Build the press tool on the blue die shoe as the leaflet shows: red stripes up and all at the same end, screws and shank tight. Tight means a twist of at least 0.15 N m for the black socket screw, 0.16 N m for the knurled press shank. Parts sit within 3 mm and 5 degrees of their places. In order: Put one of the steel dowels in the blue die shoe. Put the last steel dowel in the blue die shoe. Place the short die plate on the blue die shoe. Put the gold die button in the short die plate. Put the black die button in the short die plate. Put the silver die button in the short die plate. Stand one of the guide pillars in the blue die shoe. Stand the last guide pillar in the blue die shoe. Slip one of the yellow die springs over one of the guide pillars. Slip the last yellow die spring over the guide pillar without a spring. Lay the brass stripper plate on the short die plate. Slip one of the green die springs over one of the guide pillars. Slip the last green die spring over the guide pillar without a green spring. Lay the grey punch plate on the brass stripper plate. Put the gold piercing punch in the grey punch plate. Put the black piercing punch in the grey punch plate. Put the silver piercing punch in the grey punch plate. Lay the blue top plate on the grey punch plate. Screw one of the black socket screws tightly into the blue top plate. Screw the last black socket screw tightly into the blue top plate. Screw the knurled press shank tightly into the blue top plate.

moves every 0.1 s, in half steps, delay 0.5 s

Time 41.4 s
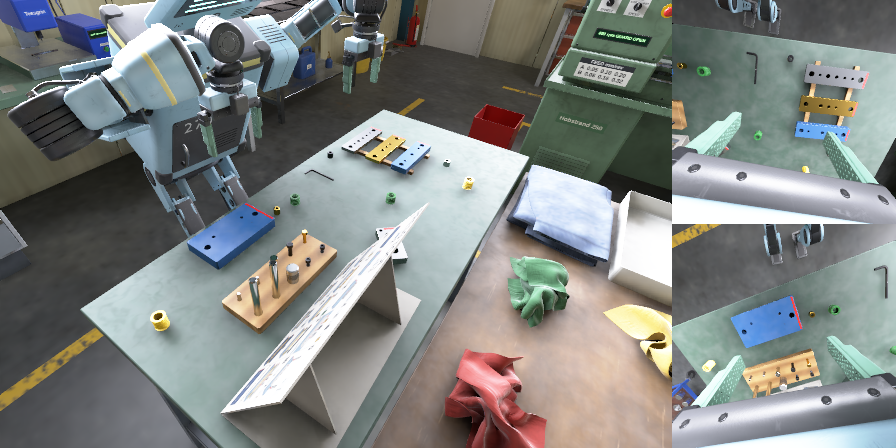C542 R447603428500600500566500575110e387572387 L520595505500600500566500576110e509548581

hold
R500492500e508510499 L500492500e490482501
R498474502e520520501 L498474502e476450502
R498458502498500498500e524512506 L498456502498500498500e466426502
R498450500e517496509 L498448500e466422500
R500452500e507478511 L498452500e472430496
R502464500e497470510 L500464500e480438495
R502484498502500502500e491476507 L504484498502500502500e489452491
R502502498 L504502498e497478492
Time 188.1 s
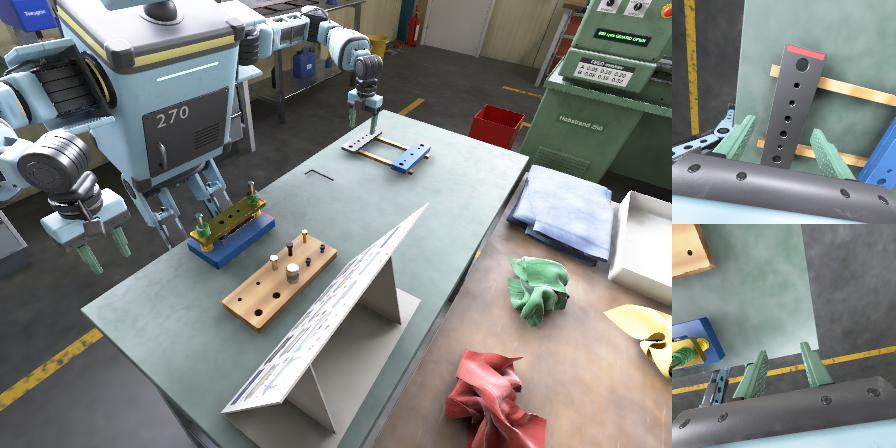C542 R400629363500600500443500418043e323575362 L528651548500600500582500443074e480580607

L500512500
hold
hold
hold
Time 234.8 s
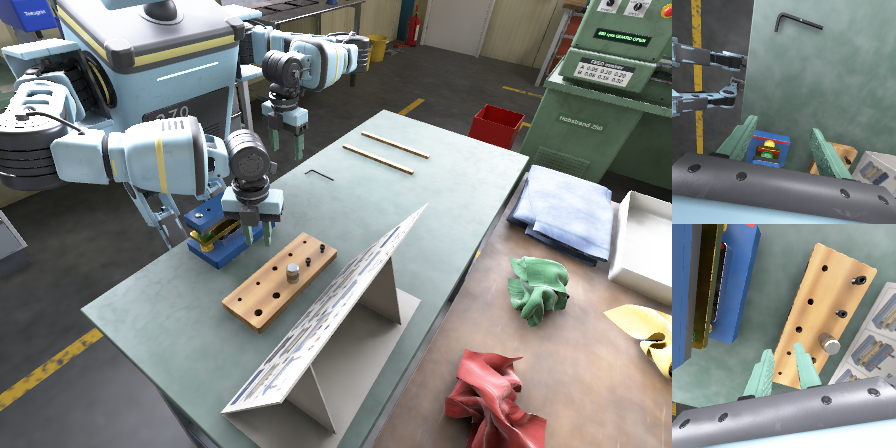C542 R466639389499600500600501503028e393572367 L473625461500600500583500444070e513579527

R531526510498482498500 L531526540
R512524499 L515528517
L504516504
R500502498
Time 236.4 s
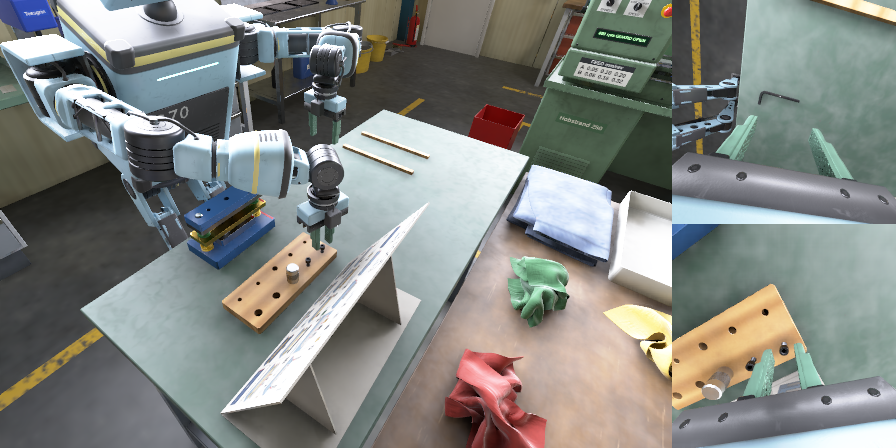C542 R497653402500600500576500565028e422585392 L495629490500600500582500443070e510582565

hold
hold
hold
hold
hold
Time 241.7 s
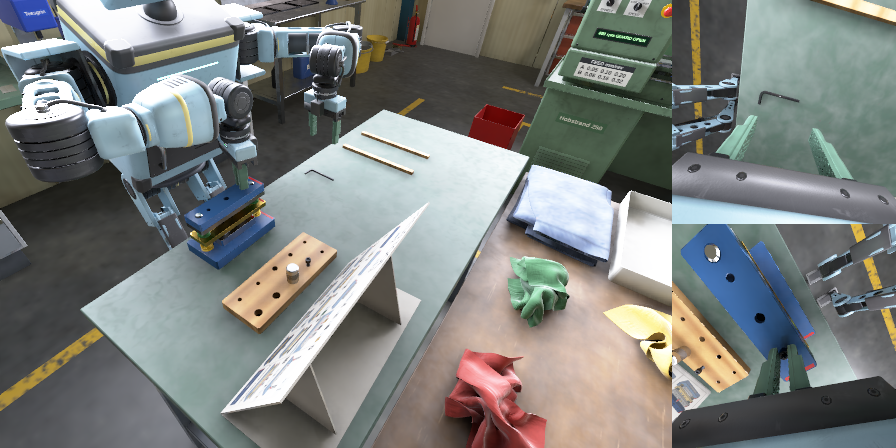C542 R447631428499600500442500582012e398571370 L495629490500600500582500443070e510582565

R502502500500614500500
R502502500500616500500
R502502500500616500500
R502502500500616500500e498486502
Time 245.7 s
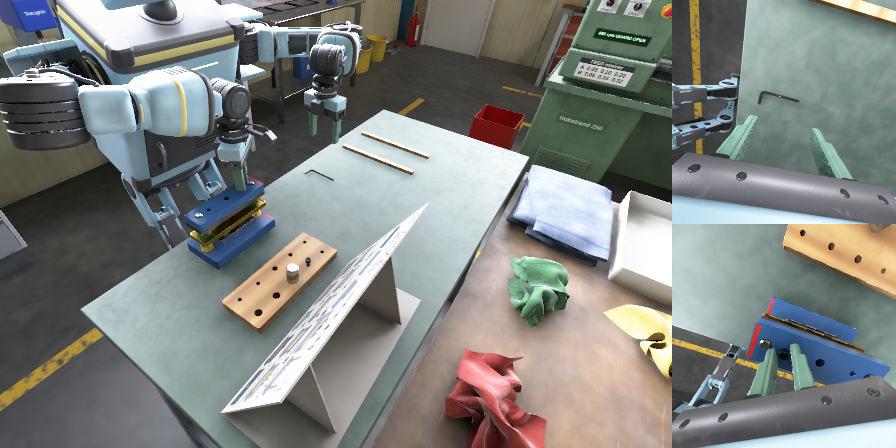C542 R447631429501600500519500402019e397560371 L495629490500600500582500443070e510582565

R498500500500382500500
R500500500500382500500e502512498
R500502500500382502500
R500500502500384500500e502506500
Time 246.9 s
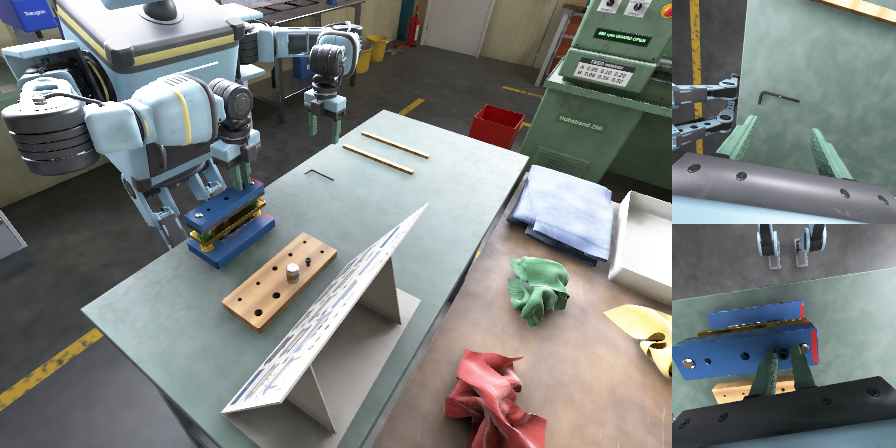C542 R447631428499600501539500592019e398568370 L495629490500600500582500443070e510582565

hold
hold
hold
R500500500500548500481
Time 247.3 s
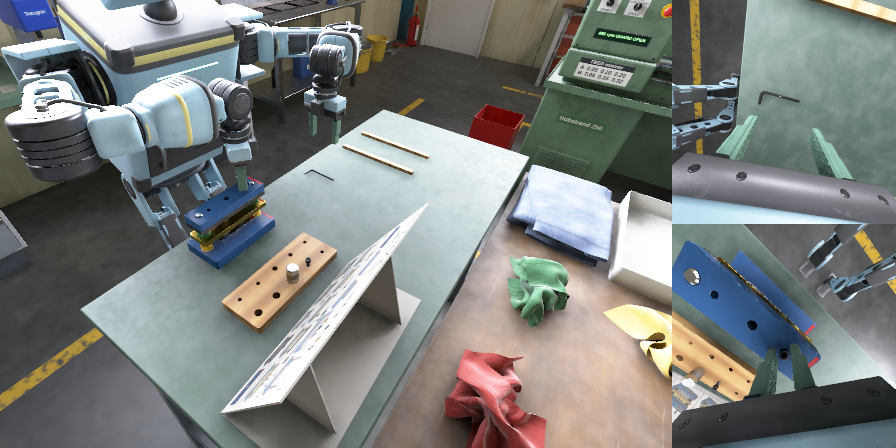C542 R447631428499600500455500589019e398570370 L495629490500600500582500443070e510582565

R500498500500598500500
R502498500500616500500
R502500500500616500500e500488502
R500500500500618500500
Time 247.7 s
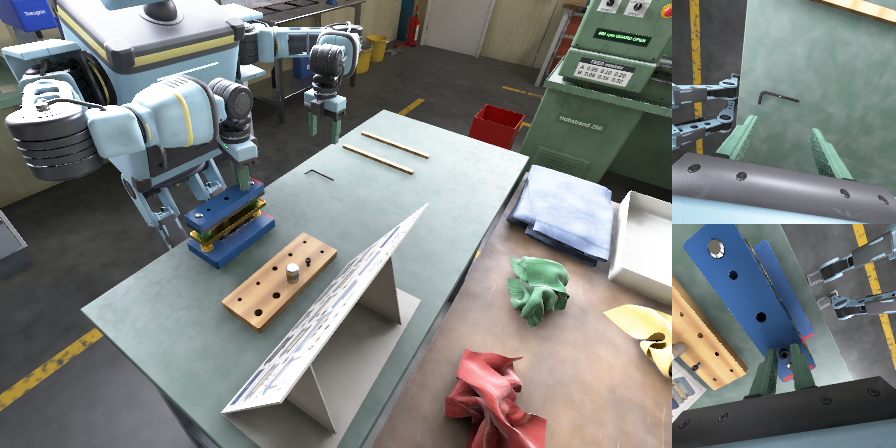C542 R447631428499600500438500579019e398570370 L495629490500600500582500443070e510582565

R500500500500618500500
R502500500500616500500e498486502
R502500500500616500500
R500500500500618500500
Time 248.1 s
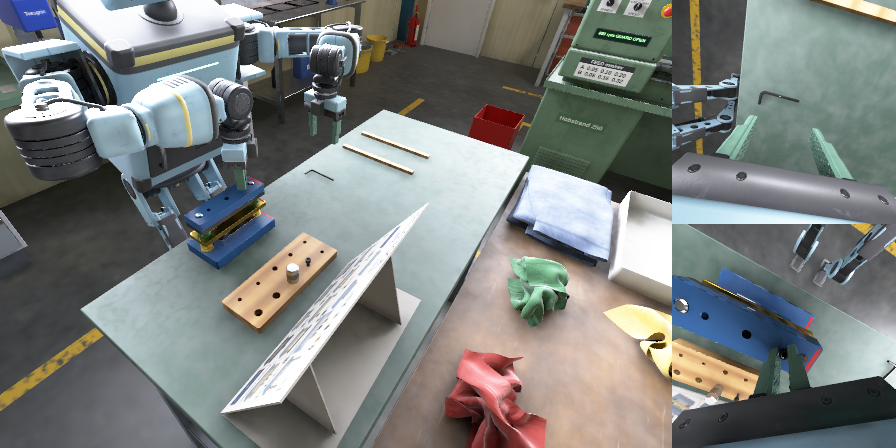C542 R447631428499600500513500599012e398569370 L495629490500600500582500443070e510582565

R500500500500618500500e498486502
R500500500500616500500
R500500500500616500500
R500500500500618500500e500484504
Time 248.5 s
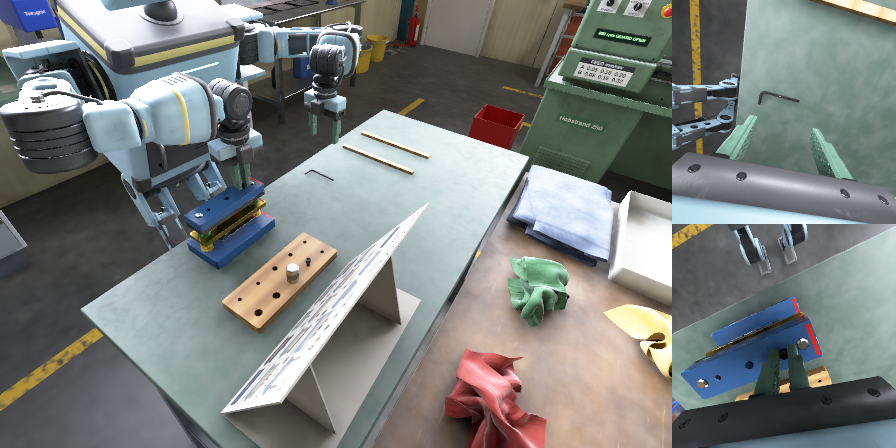C542 R447631428499600501578500562012e397567370 L495629490500600500582500443070e510582565

R500500500500618500500
R500500500500616500500
R500500500500616500500
R500500500500618500500e502482506
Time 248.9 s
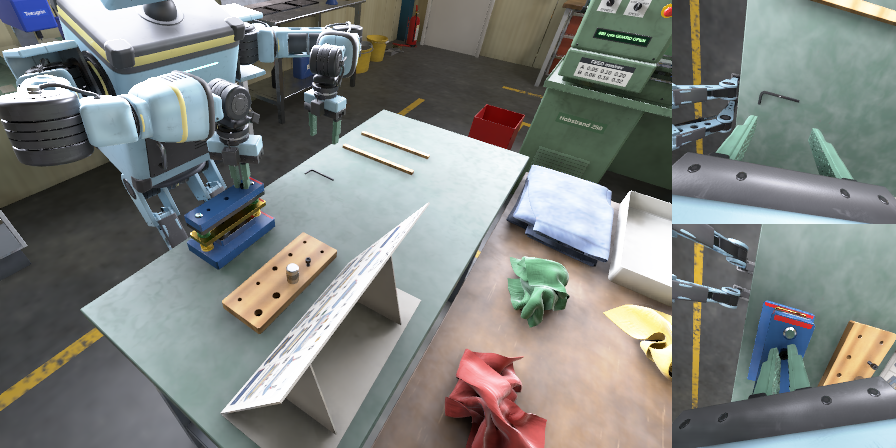C542 R447631429500600501598500479012e397565370 L495629490500600500582500443070e510582565

R500500500500618500500
R500500500500618500500
R500500500500618500500e502482506
R500500500500616500500
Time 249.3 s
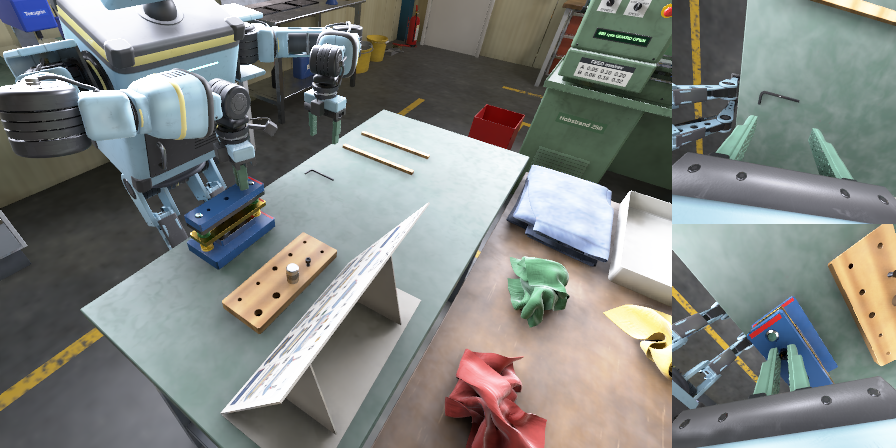C542 R447631429501600501546500411012e397562371 L495629490500600500582500443070e510582565

R500500500500616500500
R500500500500616500500e501478508
R500500500500618500500
R500500500500618500500
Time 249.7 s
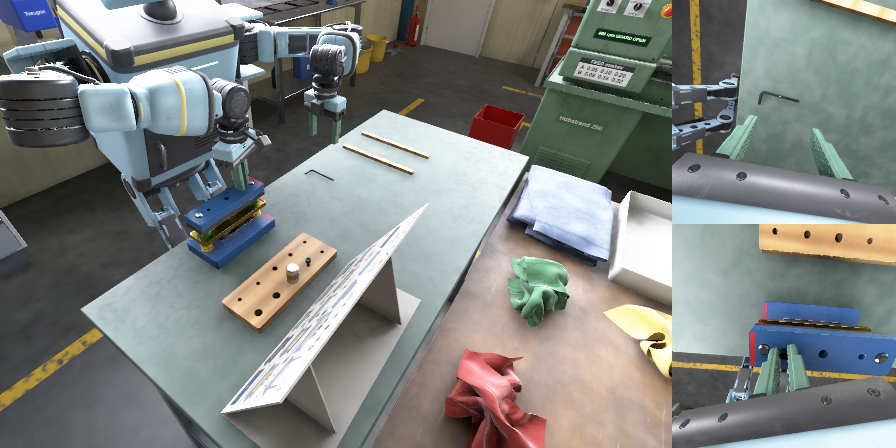C542 R448631429501600499460500408012e397559372 L495629490500600500582500443070e510582565

R500500500500608500500
R500500500500568500500
hold
R500500500500504500500
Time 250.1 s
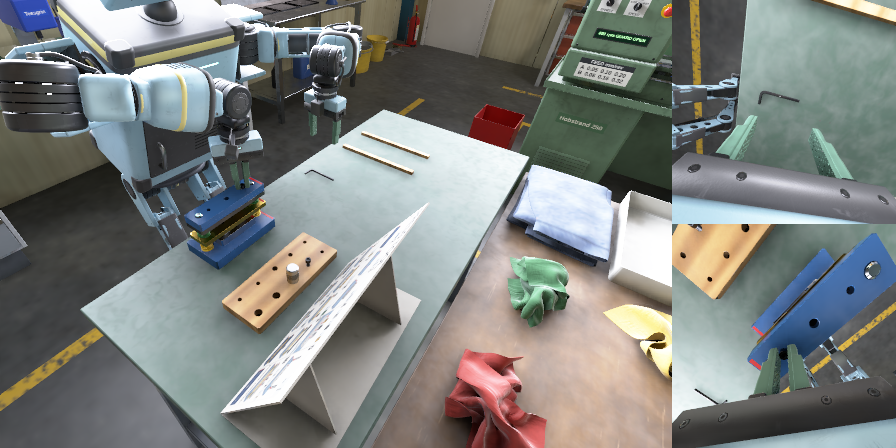C542 R448631428501600499404500472012e398555374 L495629490500600501582501443070e510582565

hold
R500500500500492500515
R500500500500450500507e500502500
R500500500500406500500
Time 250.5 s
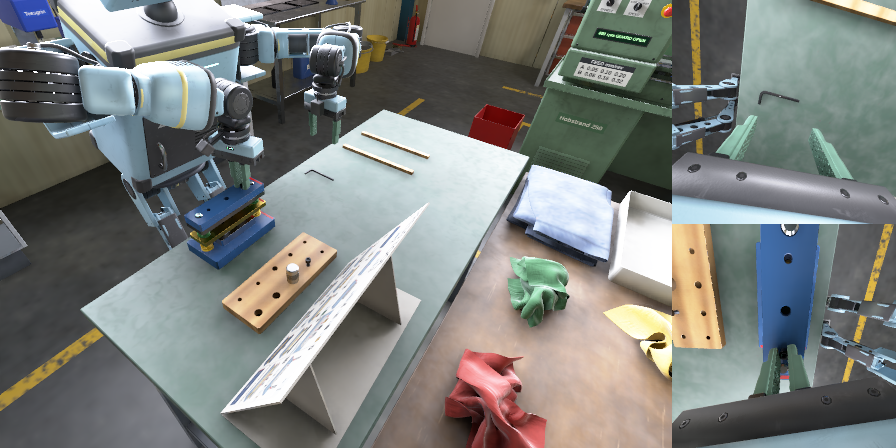C542 R448631428500600499406500534012e398552375 L495629490500600500582500443070e510582565

R502500500500388500500
R500500500500384500500
R500498500500382500500e497514492
R500500500500384500500
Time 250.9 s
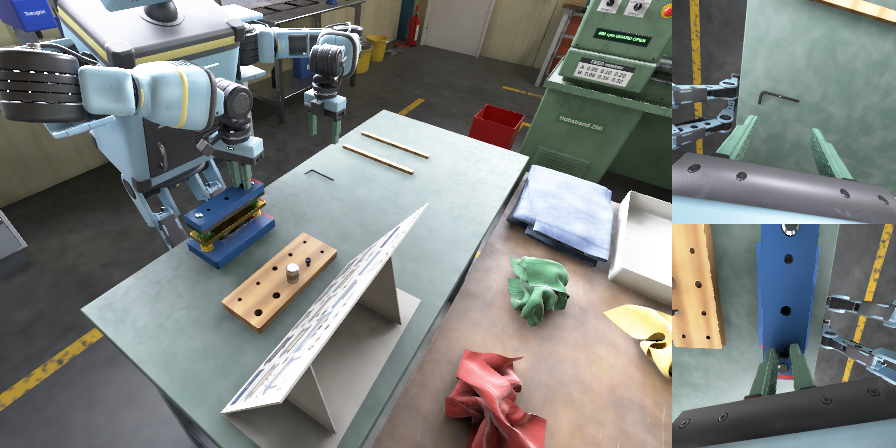C542 R448631428500600499402500519026e398552375 L495629490500600500582500443070e510582565

R500500500500384500500
R500500500500382500500e496512494
R502500500500382500500
R502500500500384500500
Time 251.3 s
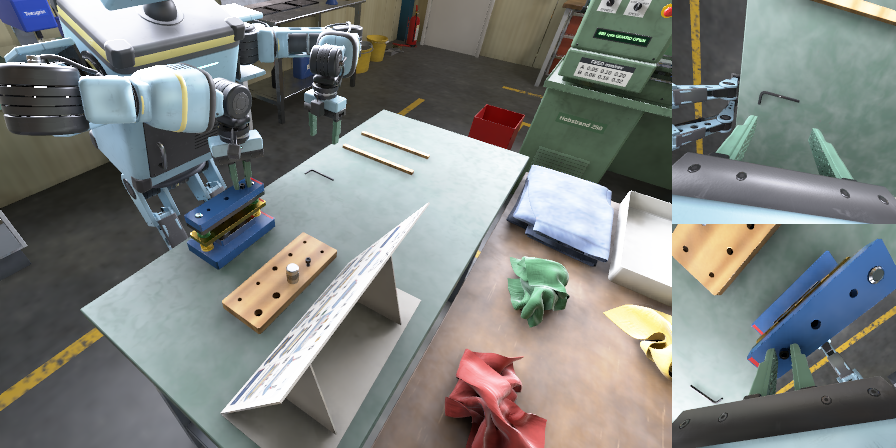C542 R448631428501600499422500438019e398556373 L495629490500600500582500443070e510582565

R500502500500384500500
R500500500500384500500e498510496
R500500500500382500500
R500498502500382500500
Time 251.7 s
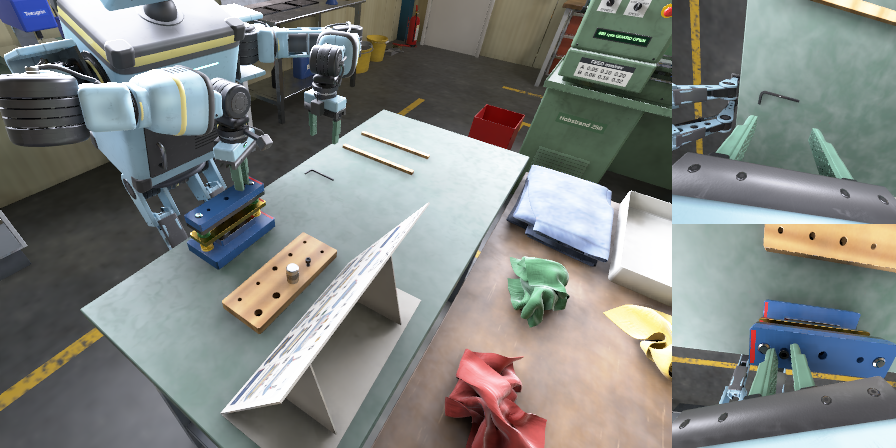C542 R447631429501600500498500400019e397559372 L495629490500600500582500443070e510581565

R498500500500384500500
R500500500500384500500e500508498
R500500500500382500500
R500500500500382500500
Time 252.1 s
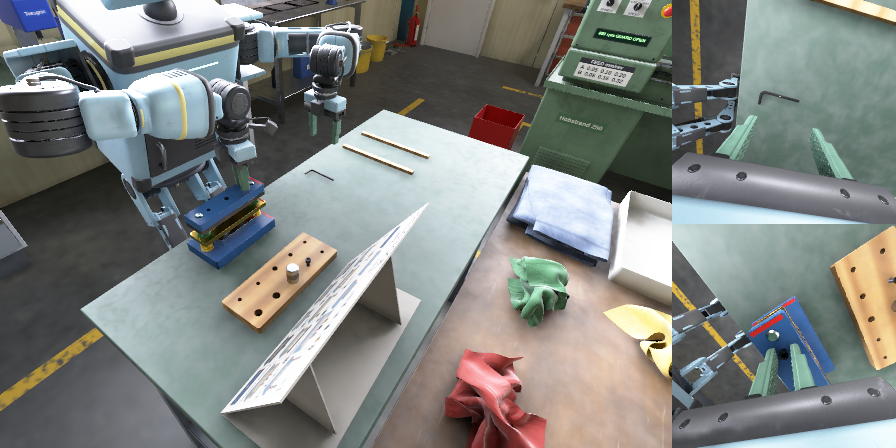C542 R447631429501600501568500427019e397562371 L495629490500600500582500443070e510582565

R500500500500384500500
R500500500500384500500e504510500
R498500500500384502500
R500500500500384500500e504506502
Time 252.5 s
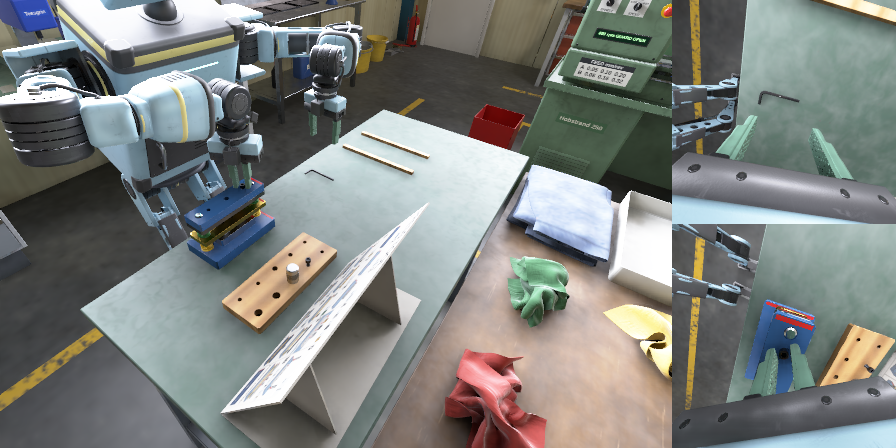C542 R447631428500600501600500506019e397565370 L495629490500600500582500443070e510582565

R500498500500382500500
R500500500500382500500
R500502500500382500500e502506500
R500500500500392500500
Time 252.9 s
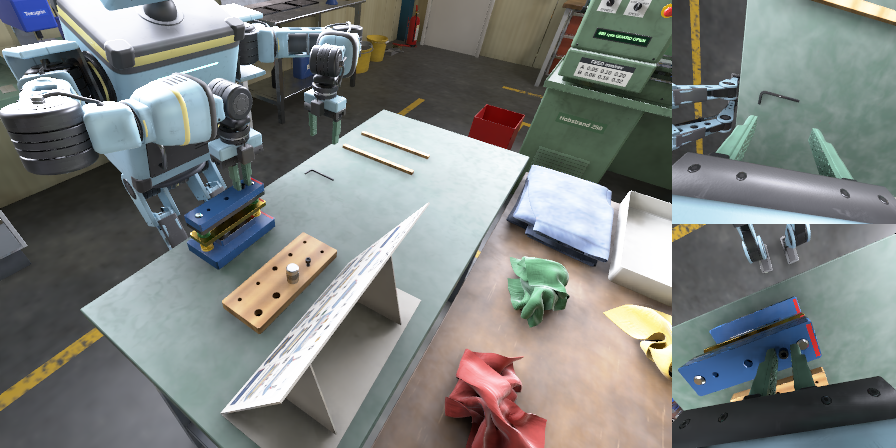C542 R447631428499600501559500581019e397568370 L495629490500600501582501443070e510582565

R500498500500432500500
R500500500500476500500
hold
hold
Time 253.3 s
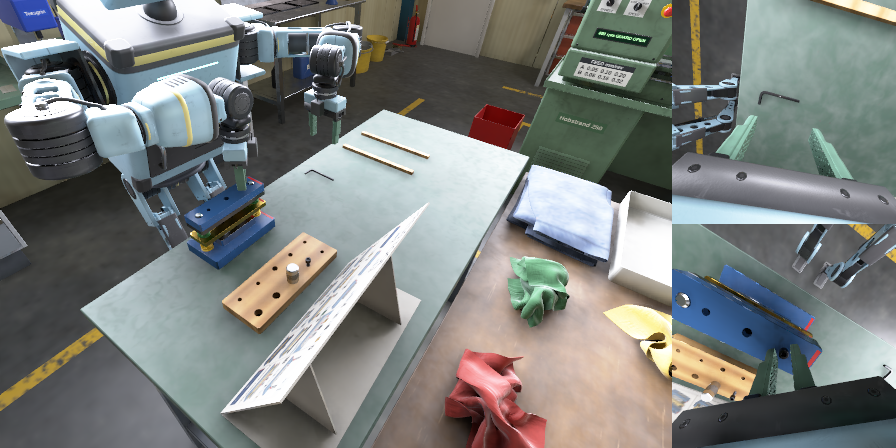C542 R447631428499600500465500594019e398570370 L495629490500600500582500443070e510582565

R500500500500550500481
R500500500500598500500
R500500500500614500500e498488500
R500500500500616500500
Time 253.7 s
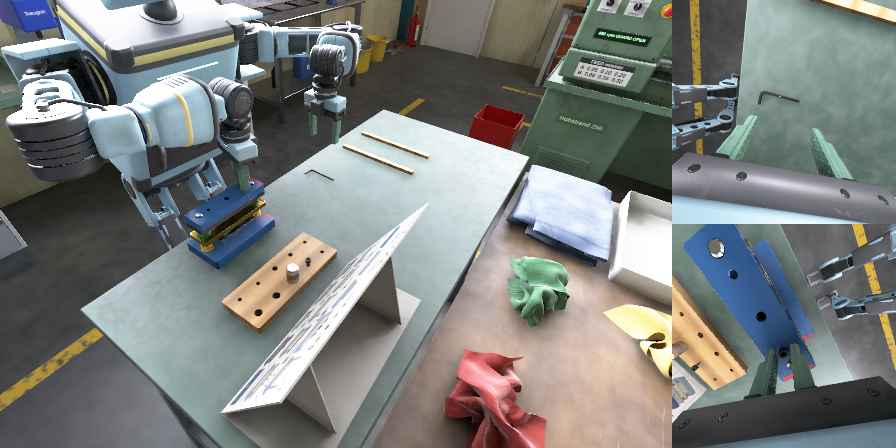C542 R447631428499600499438500579019e398570370 L495629490500600500582500443070e510582565

R500502502500618500500
R500500502500618500500
R500500502500616500500e498486502
R500502502500616500500
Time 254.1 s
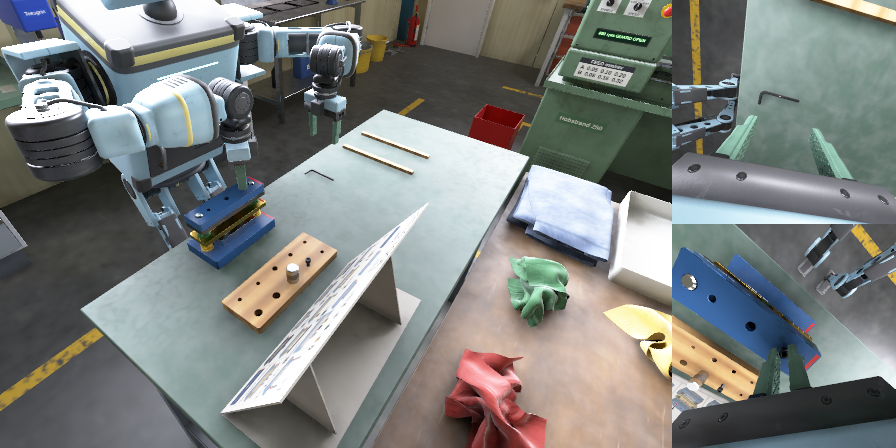C542 R447631428499600500480500598011e398570370 L495629490500600500582500443070e510582565

R500502502500616500500
R500502502502618500500e498486502
R500502502502618500500
R502502502500616500500
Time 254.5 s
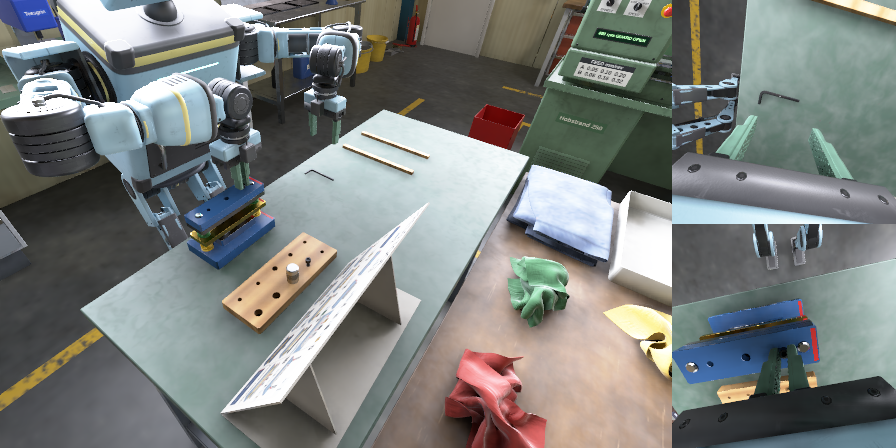C542 R447631428499600501563500578011e398568370 L495629490500600500582500443070e510582565

R502502502500616500500
R502502502500618500500e502486504
R502502502500618500500
R502502500500616500500
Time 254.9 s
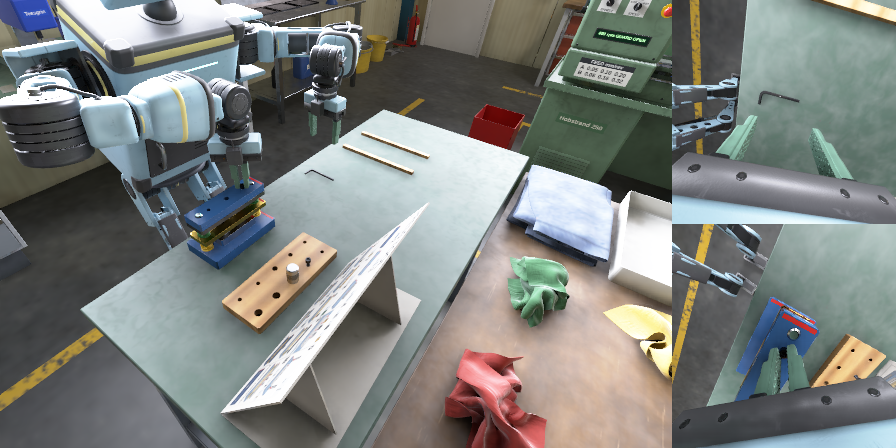C542 R447631428500600501600500500011e397565370 L495629490500600501582501443070e510582565

R502502500500616498500e500486504
R502502500500616498500
R502502500500616500500e502482506
R502502500500618500500
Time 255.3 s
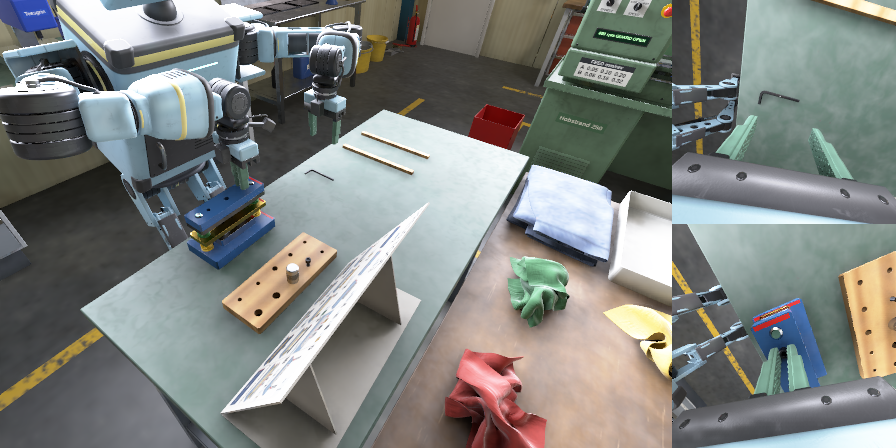C542 R447631429500600501564500423011e397562371 L495629490500600501582501443070e510582565

R502502500500618500500
R502502500500616500500e503482508
R500502500500616500500
R500502500500618500500
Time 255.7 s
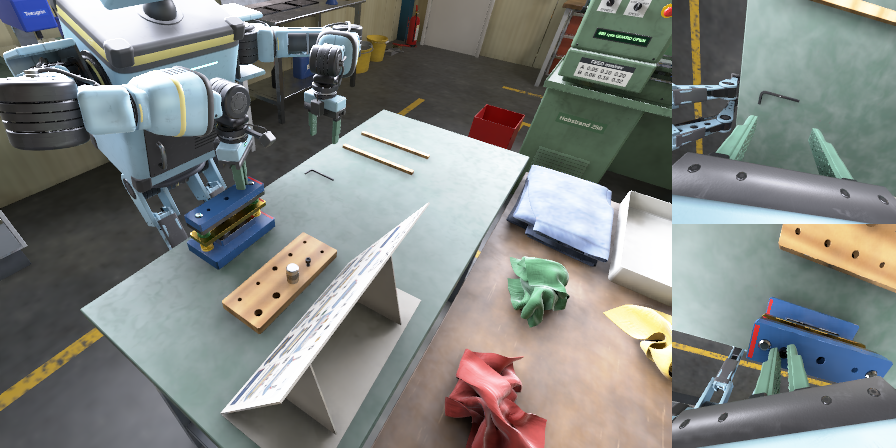C542 R447631429501600500471500404011e397558372 L495629490500600500582500443070e510582565

R500502498500616500500
R500502500500608500500e503482510
R500502500500568500500
R500502500500526500500
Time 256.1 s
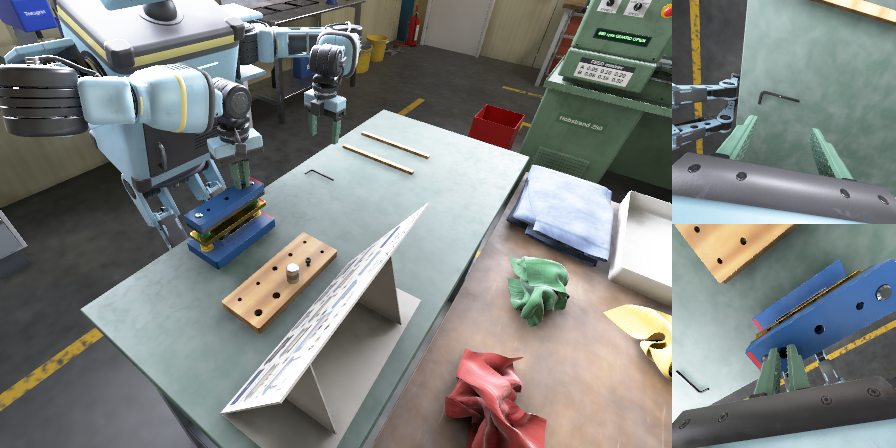C542 R448631429501600499413500451011e398556373 L495629490500600500582501443070e510582565

hold
hold
R500502500500450502514
R500502500500400500508
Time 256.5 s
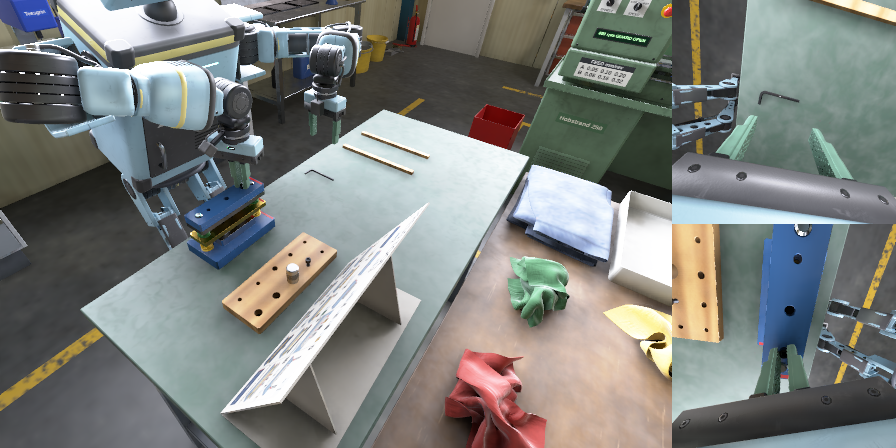C542 R448631428500600499405500532011e398552375 L495629490500600500582500443070e510582565

R500500498500382500500e499518492
R500498500500382500500
R500500500500384500500
R500500500500384498500e498512496
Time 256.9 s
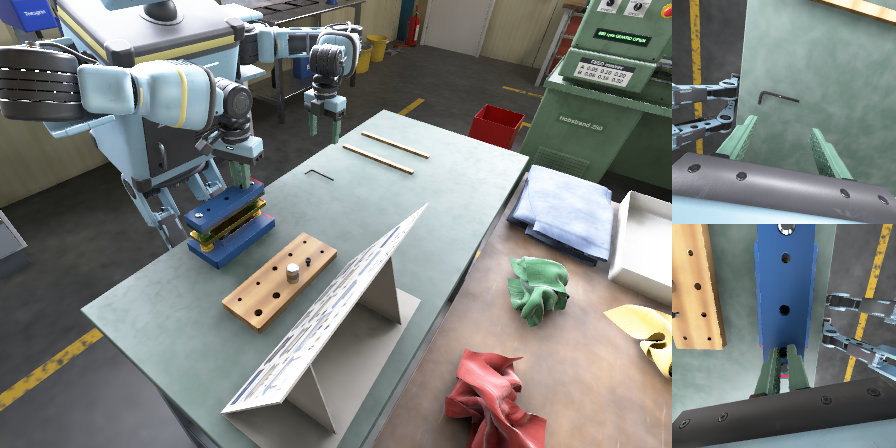C542 R448631428500600499405500531012e398551375 L495629490500600500582500443070e510582565

R500500500500384500500
R502500500500382500500
R502500500500382500500
R500500500500384500500e496510494
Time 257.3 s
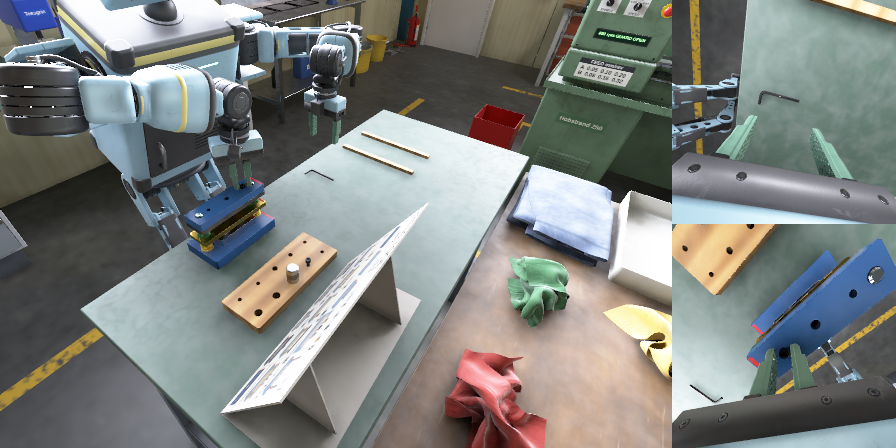C542 R448631429500600499415500447019e398555373 L495629490500600500582500443070e510582565

R500500500500384500500
R500500500500384500500
R500500500500382500500
R500500500500382500500e498512496
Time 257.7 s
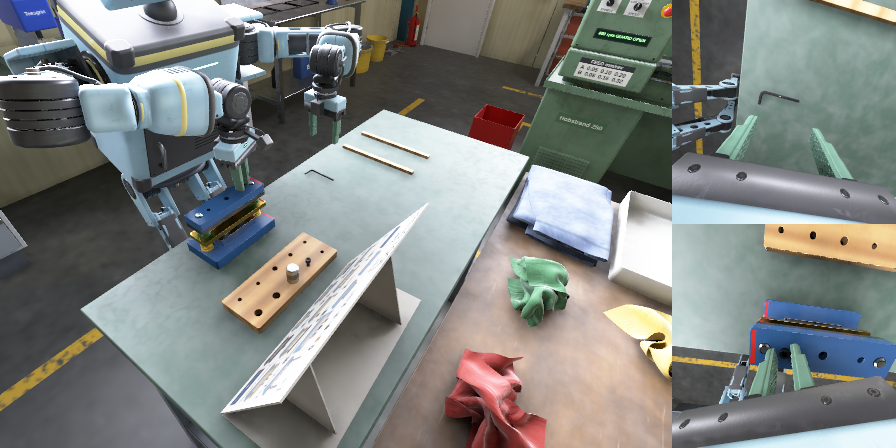C542 R447631429501600500487500401019e397559372 L495629490500600500582500443070e510582565

R500500500500384500500
R500498500500384500500
R498502500500382500500e500508498
R500500500500382500500
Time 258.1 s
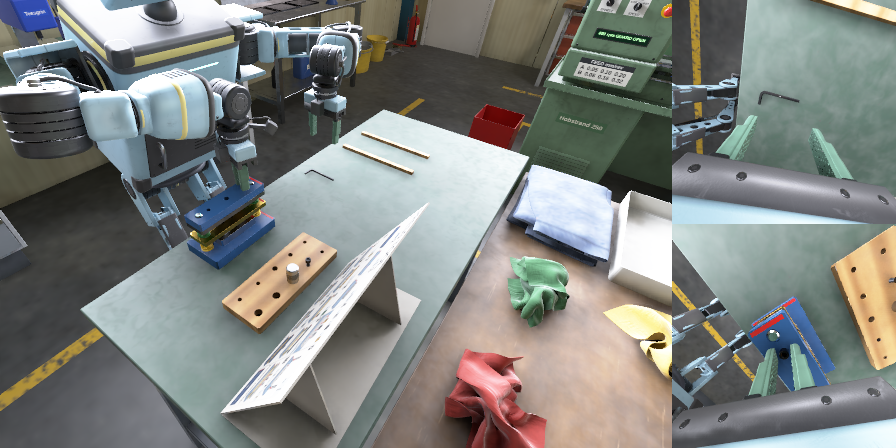C542 R447631429501600501576500435019e397563370 L495629490500600500582500443070e510582565

R500500500500384500500
R500500500500384500500
R500500500500382502500e504508500
R500500500500382500500
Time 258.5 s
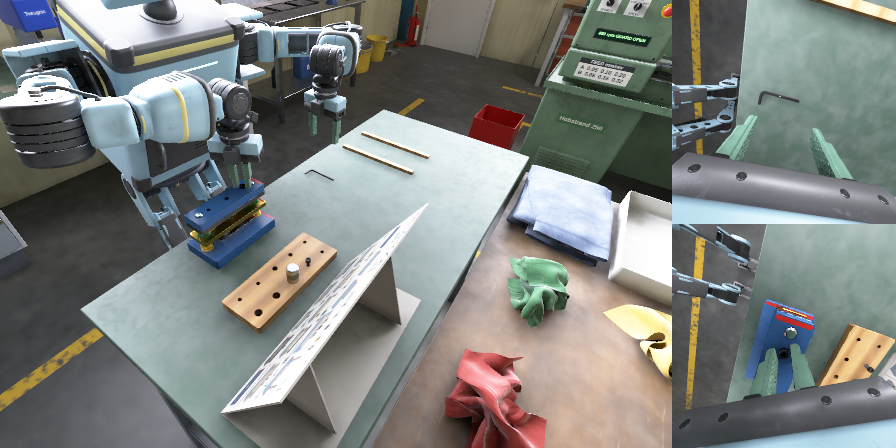C542 R447631428500600501600500506019e397565370 L495629490500600500582500443070e510582565

R500500500500384500500
R498500500500384500500e502506500
R500500500500382500500
R500500500500390500500
